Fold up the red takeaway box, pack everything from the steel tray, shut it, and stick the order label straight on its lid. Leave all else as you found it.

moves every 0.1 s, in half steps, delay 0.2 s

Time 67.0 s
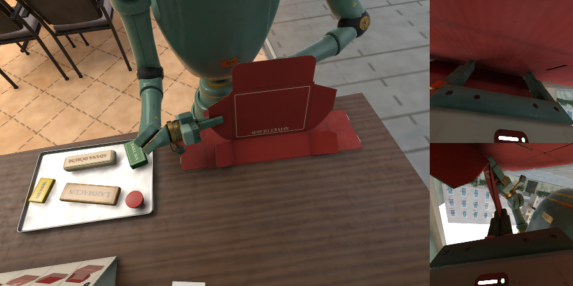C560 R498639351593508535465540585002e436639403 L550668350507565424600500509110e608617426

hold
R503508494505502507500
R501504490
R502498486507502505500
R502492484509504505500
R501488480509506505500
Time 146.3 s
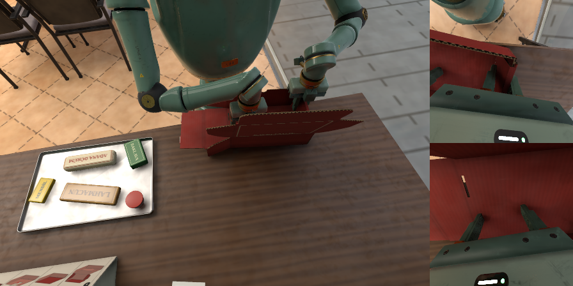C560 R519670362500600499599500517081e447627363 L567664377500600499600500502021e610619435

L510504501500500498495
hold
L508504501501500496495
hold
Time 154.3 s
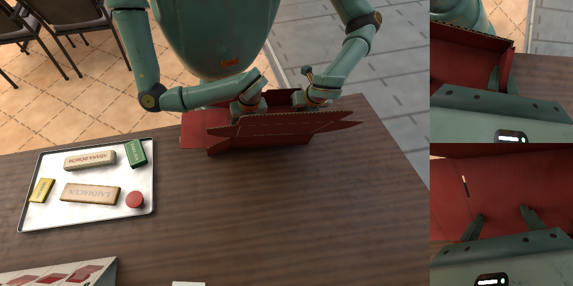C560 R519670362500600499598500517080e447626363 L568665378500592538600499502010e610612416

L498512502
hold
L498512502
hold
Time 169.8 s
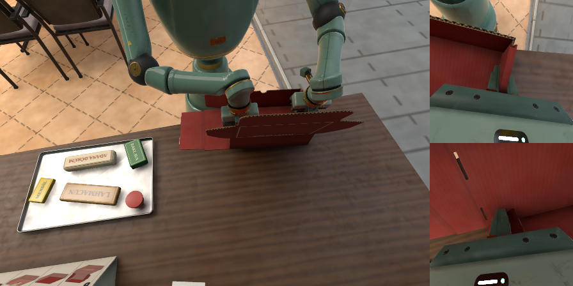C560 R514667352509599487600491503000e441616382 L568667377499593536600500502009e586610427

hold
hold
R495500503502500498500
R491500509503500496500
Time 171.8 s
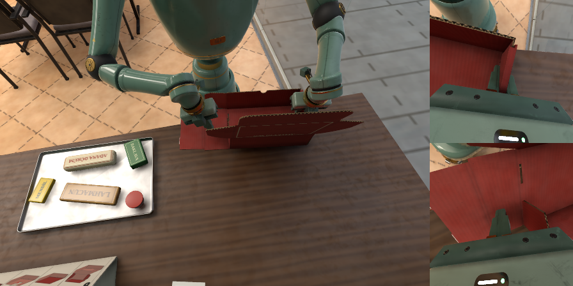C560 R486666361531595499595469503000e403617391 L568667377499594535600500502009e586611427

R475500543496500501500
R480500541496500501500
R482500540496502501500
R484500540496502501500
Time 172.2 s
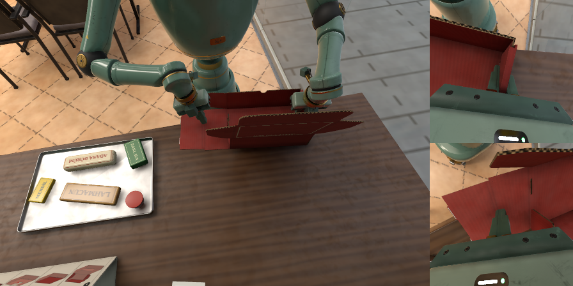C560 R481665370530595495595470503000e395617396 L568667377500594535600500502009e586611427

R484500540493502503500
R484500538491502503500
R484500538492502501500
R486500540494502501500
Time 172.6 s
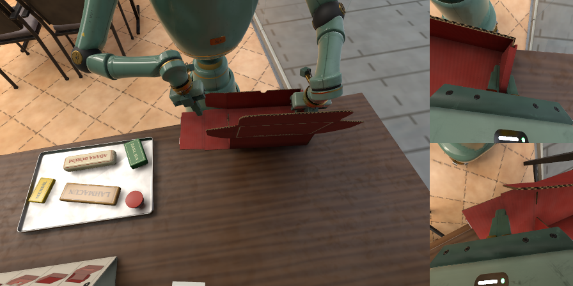C560 R477665379529595490596472503000e390617400 L568667377499594535600500502009e586611427

R490500539493502503500
R496502538491502503500
R510502540491502503500
R523502538491502503500
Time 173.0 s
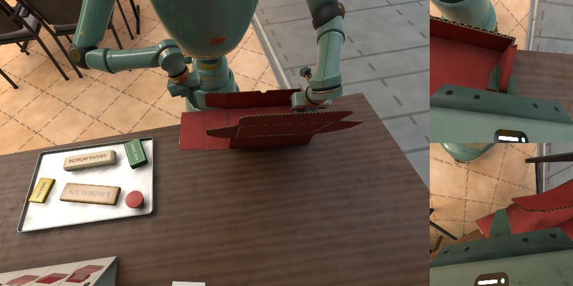C560 R474665387527595484596473503000e388618406 L568667377500594535600500502009e586611427

R532502529494502501500
R538504516496502501500
R542504500
R544504488499500504500
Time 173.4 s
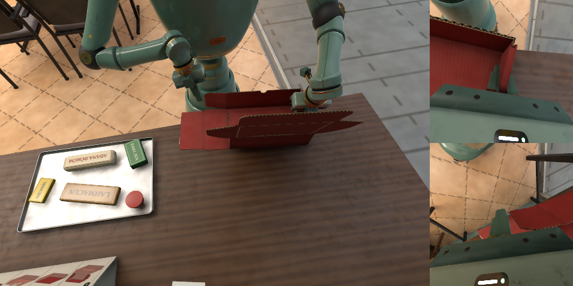C560 R479666394526594479596474503000e395625410 L568667377499594535600500502009e586611427

R536502477
R523500469502500500500
R508500463504500501500
R496500457506498501500
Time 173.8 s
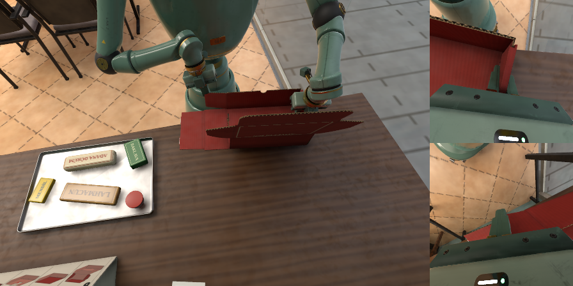C560 R487667391524595478597476503000e403628407 L568667377499594535600500502009e586611427

R497500453506498499500
R503500454506498499500
R508500457506498501500
R514500458508498501500
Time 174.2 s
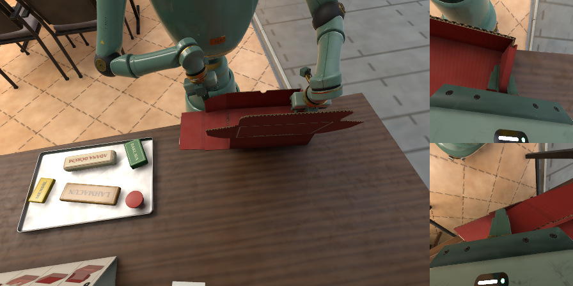C560 R487667382524595483597476503000e404626402 L568667377499594535600500503009e586611427

R522500463508498499500
R525500465508498499500
R533500470510498501500
R538502475512498502500
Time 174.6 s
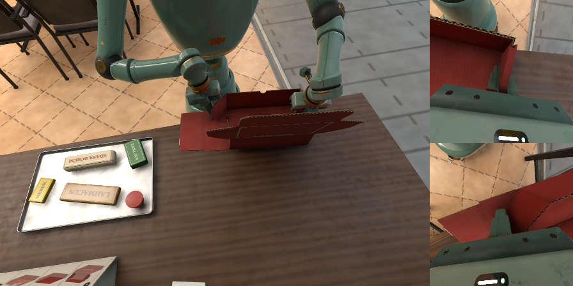C560 R491667374524596489597476503000e409625397 L568667377499594535600500503009e586611427

R541502482512498502500
R542500488514496504500
R543500496513496508500
R542500502513498510500
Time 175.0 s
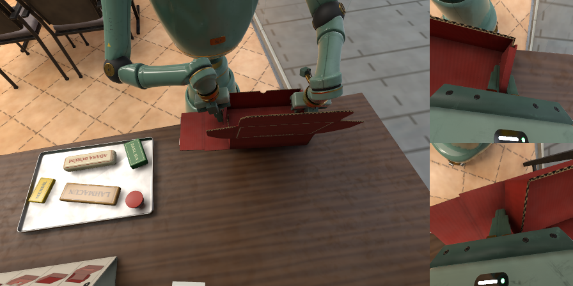C560 R499667370523597498597477503000e420624391 L568667377499594535600500503009e586611427

R543500508513498510500
R543500510510498512500
R536498513508498511500
R528498518507500509500
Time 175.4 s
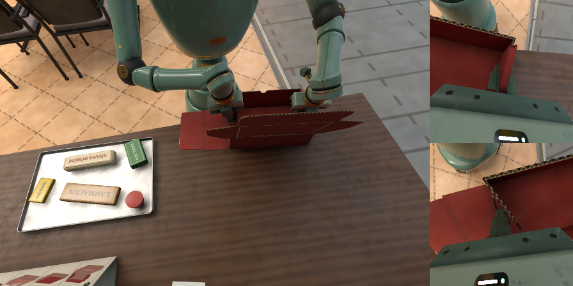C560 R508667371515599508599485503000e433622387 L568667377499594535600500502009e586611427

R518500517505500507500
R512500514
hold
hold
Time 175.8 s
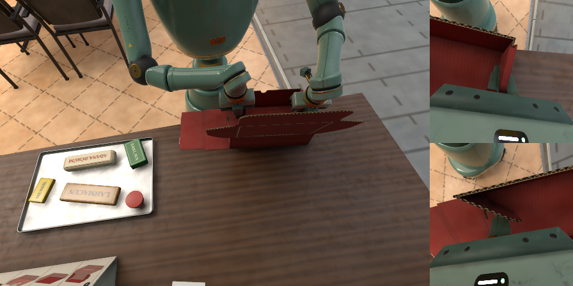C560 R513667374508599513600491503000e440620386 L568667377500594535600500502009e586611427

hold
hold
R502500500
hold
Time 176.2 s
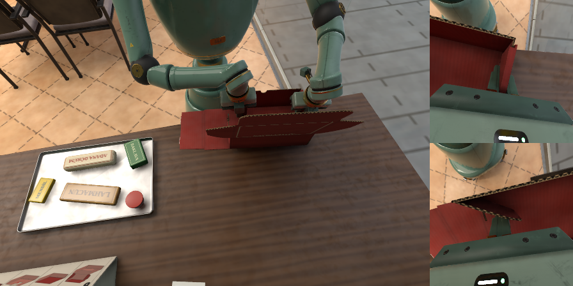C560 R514667375508599513600491503000e440620386 L568667377500594535600500502009e586611427

hold
hold
hold
hold
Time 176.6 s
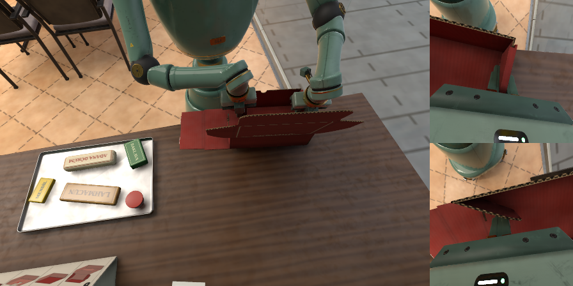C560 R514667375508599513600491503000e440620386 L568667377500594535600500502009e586611427

hold
hold
hold
hold
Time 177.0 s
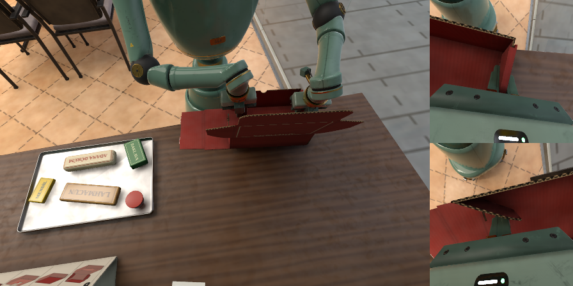C560 R514667375508599513600491503000e440620386 L568667377500594535600500502009e586611427

hold
hold
hold
hold
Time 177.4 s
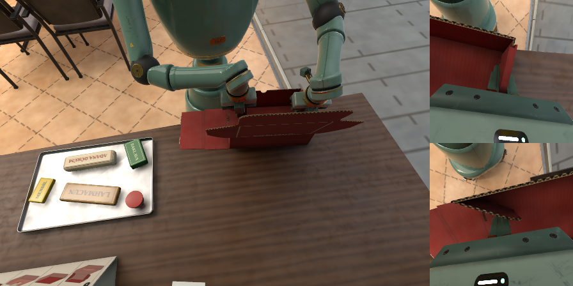C560 R514667375508599513600491503000e440620386 L568667377500594535600500502009e586611427

hold
hold
hold
hold
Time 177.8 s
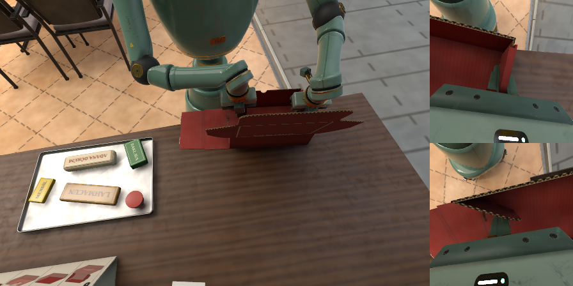C560 R514667375508599513600491503000e440620386 L568667377500594535600500502009e586611427

hold
hold
hold
hold
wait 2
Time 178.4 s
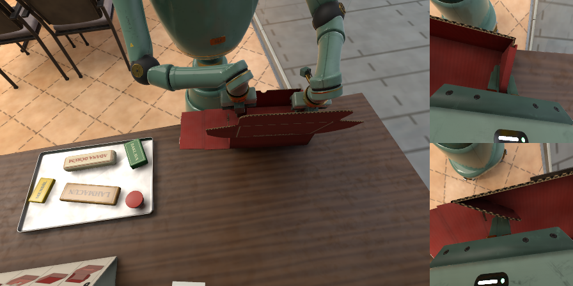C560 R514667375508599513600491503000e440620386 L568667377500594535600500502009e586611427

hold
hold
hold
hold
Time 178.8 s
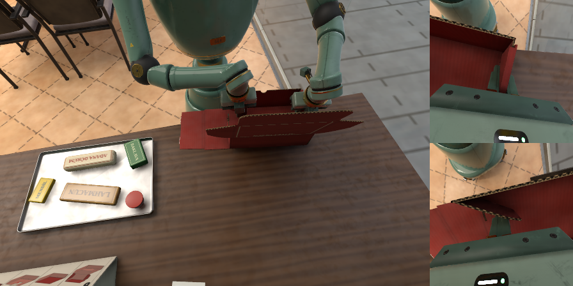C560 R514667375508599513600491503000e440620386 L568667377500594535600500502009e586611427

hold
hold
hold
hold
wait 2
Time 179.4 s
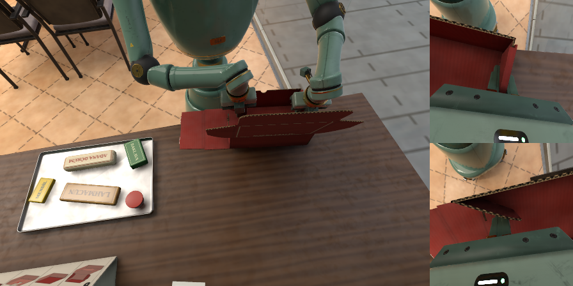C560 R514667375508599513600491503000e440620386 L568667377500594535600500502009e586611427

hold
hold
hold
hold
hold
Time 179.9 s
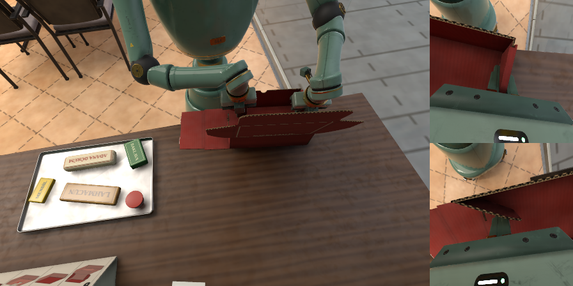C560 R514667375508599513600491503000e440620386 L568667377500594535600500502009e586611427

R495500493
R490500488498500498500
R484502485497500493500
R476502484495500491500
R468502483491502491500
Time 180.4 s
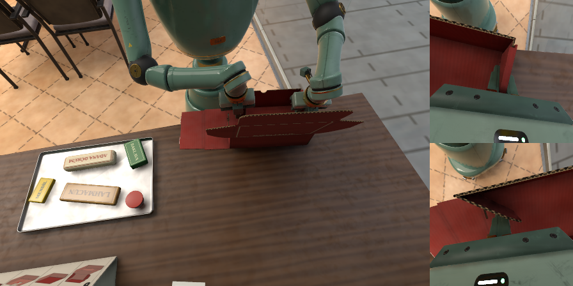C560 R512667373511599511599489503000e437621386 L568667377500594535600500502009e586611427

R462500484490502488500
R459500488488502488500
R459502492485504490500
R458502498486504488500
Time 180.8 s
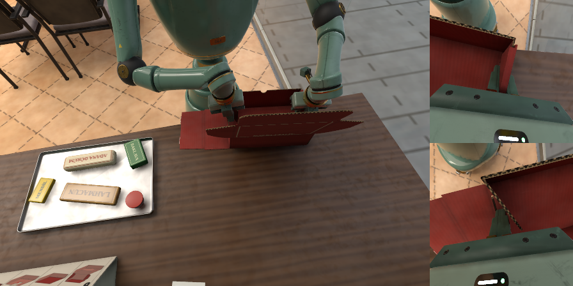C560 R504667370519598504598481503000e425623389 L568667377500594535600500502009e586611427

R460500500488504488500
R458496500488504486500
R458494500488504486500
R459494504488504484500e438500539
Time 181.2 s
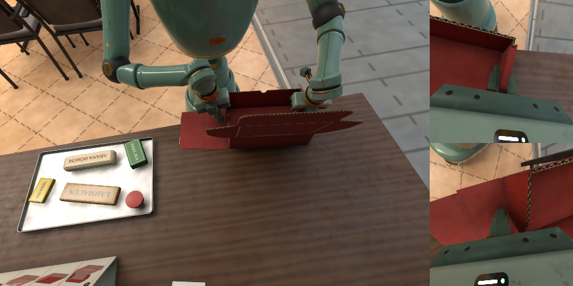C560 R495667369528596493596472502000e411624394 L568667377500594535600500502009e586611427

R462494509488504484500
R466494513488506484500
R467492517488508484500
R468492524486508484500
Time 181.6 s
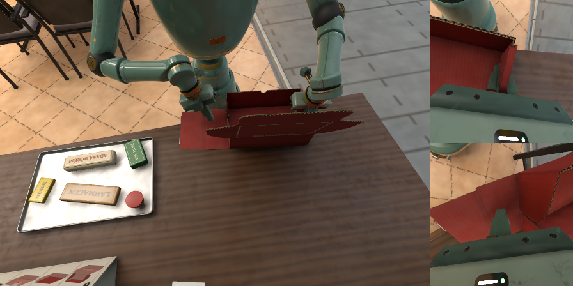C560 R486665371539590483592461502000e397623403 L568667377499594535600500502009e586611427

R470494528486506484500
R472496528487506482500
R472498528487508482500
R472500528486510484500
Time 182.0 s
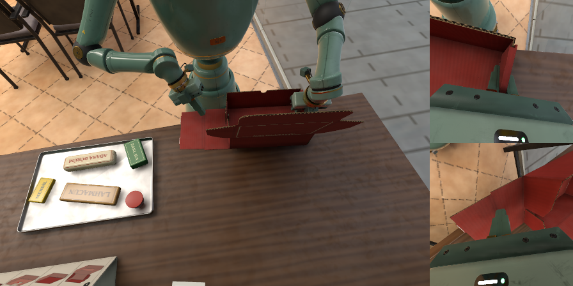C560 R479664377549583473586449502000e384619414 L568667377500594535600500502009e586611427

R471502530488510484500
R471506532488510484500
R471508534486510484500
R475510533486510484500
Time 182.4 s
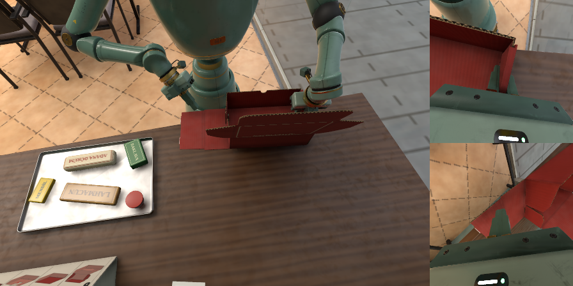C560 R473664383557573462579439501000e374614427 L568667377500594535600500502009e586611427

R477512529488510484500
R483514520488512484500
R486518512488512484500
R491528505490510486500
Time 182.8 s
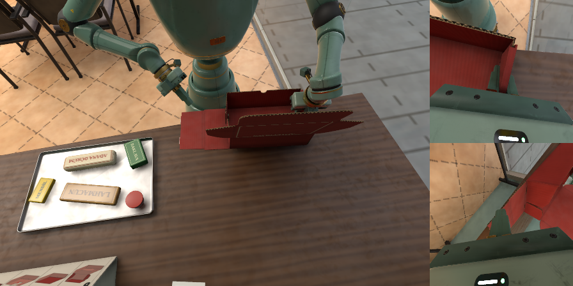C560 R468667390562562451571430501000e371611444 L568667377499594535600500502009e586611427

R494536499491508491500
R499542496493508491500
R501542494493508491500
R504534486 L501512506
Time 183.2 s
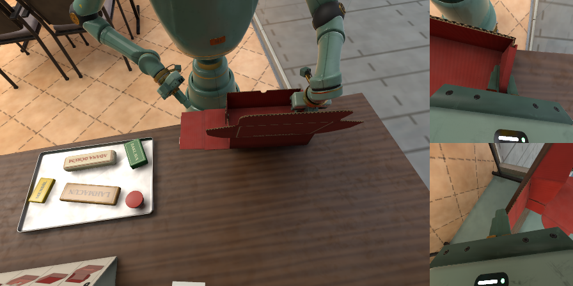C560 R466673390563554444565424502000e374613454 L568667377500594535600500502009e586611427

R506524477
R509518465
R510512463
R509506469
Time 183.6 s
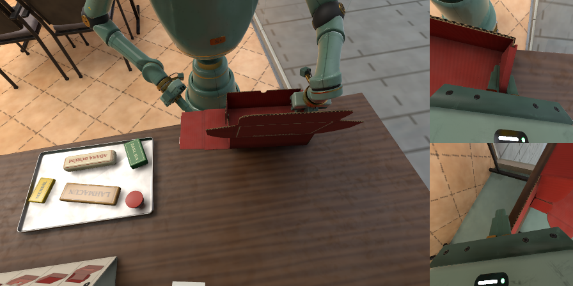C560 R467680385563550441563422502000e382619457 L568667377500594535600500502009e586611427

R507502477
R506500487
hold
hold
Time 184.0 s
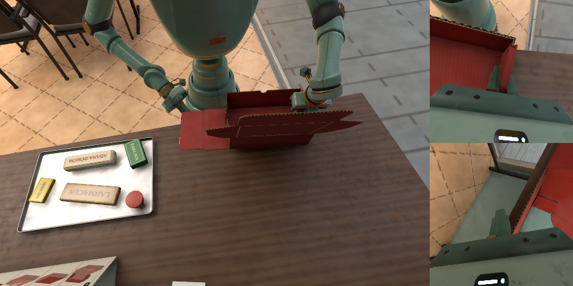C560 R469681380563550441563422502000e382621452 L568667377500594535600500502009e586611427

R500500500
hold
R500496500
R498492500
R496486497
R497480495502500500500
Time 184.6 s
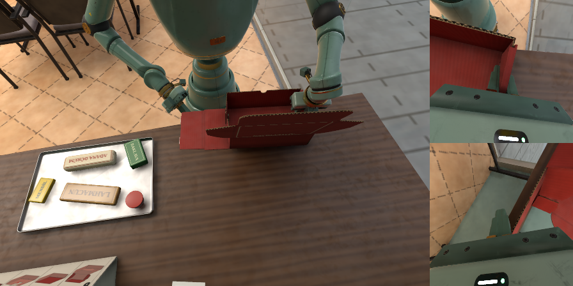C560 R469680381563550441563422502000e382621452 L568667377500594535600500502009e586611427

R496474497502498500500
R498472500502496500500e475480476
R500470500504494499500
R503470496507492497500
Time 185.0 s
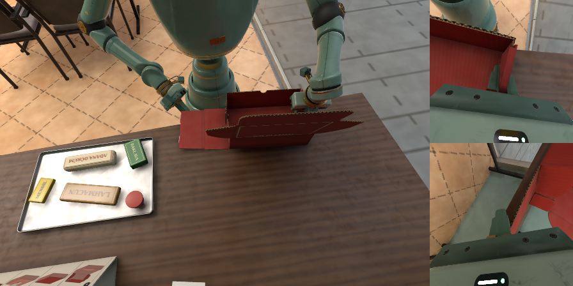C560 R468675380564551442563423501000e377618448 L568667377499594535600500503009e586611427

R503470496507492497500
R501468496507492497500
R500470498509490497500
R502470498509490497500
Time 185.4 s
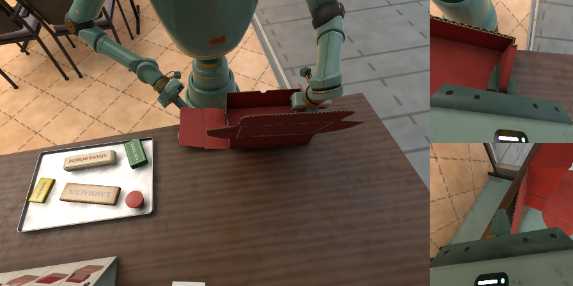C560 R468669380568552448562421501000e371612440 L568667377499594535600500503009e586610427

R505470497506490499500
R509470497506490501500
R510472498508490501500
R512472498510490501500
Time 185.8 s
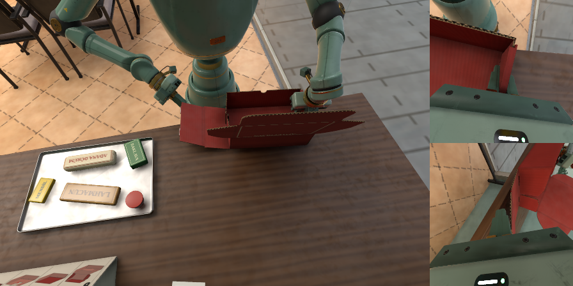C560 R468662380572554456561421501000e367605429 L568667377498594535600501503009e586611427

R514472498508488501500
R514474498508488501500
R516474498508490503500
R516474498509490507500
